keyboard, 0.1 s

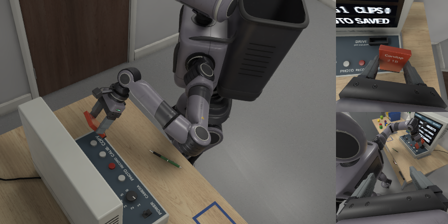R -20 748 1345, 26 57 -78, -92 -10 -38, 94. L -141 986 829, -49 83 -25, -44 1 90, 65. Camera 1153, 8 74 67, 99 -11 0

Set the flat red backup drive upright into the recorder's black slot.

L> a5 r2 s14 k3 q3 j5 x10
